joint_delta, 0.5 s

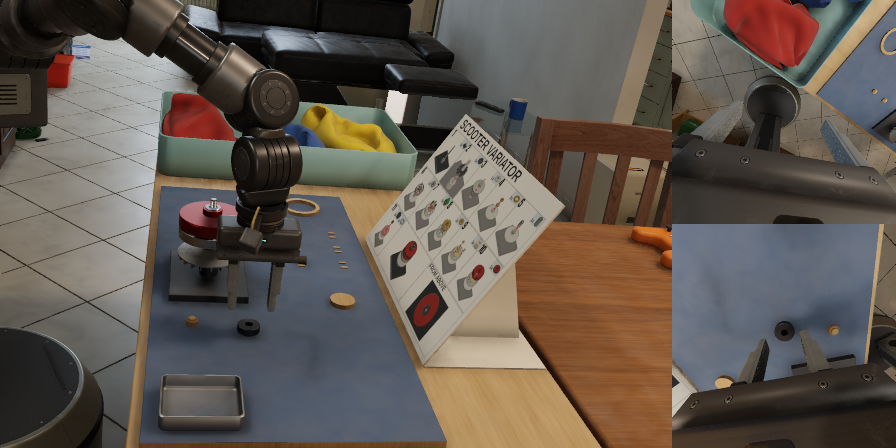R joints -2 115 -38 91 -50 24 24, 280 -728 67, 0 1 -100, -93 38 0, 44. L joints 150 -3 -113 102 -47 53 -156, 385 -28 324, 0 0 -100, 0 -100 0, 110. Torso joints 594. Base. Camera -190 -1580 623, 52 75 -40, 85 -52 13

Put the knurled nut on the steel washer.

R473467506491519473462500 B500500500
